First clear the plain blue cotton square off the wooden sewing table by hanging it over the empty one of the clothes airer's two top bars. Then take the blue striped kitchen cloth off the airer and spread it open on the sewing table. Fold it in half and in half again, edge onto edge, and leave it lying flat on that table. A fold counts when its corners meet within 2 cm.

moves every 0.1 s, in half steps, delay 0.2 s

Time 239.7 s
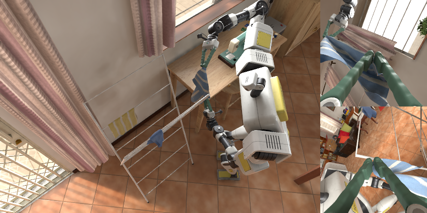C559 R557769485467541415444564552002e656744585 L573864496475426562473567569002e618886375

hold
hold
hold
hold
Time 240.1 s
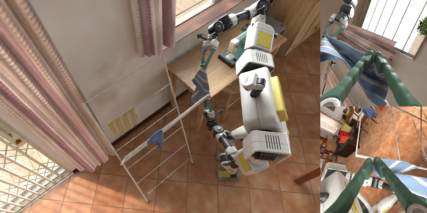C559 R557769485467541415444564552002e656744585 L573864496475426562473567569002e618886375

hold
hold
hold
hold
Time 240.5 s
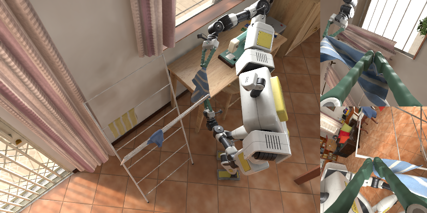C559 R557769485467541415444564552002e656744585 L573864496475426562473567569002e618886375

hold
hold
hold
hold
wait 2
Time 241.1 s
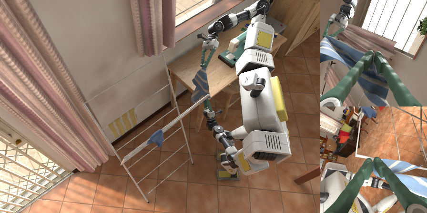C559 R557769485467541415444564552002e656744585 L573864496475426562473567569002e618886375

hold
hold
hold
hold
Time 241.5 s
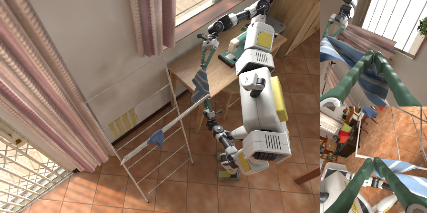C559 R557769485467541415444564552002e656744585 L573864496475426562473567569002e618886375

hold
hold
hold
hold
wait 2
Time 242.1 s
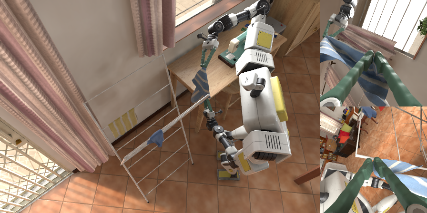C559 R557769485467541415444564552002e656744585 L573864496475426562473567569002e618886375

hold
hold
hold
hold
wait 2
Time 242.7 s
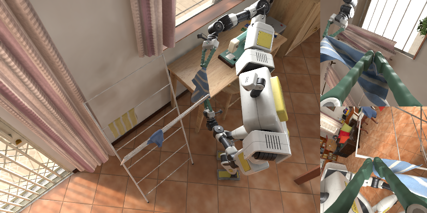C559 R557769485467541415444564552002e656744585 L573864496475426562473567569002e618886375

hold
hold
hold
hold
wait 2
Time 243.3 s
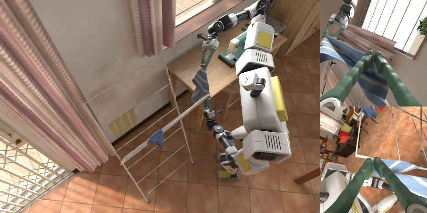C559 R557769485467541415444564552002e656744585 L573864496475426562473567569002e618886375

hold
hold
hold
hold
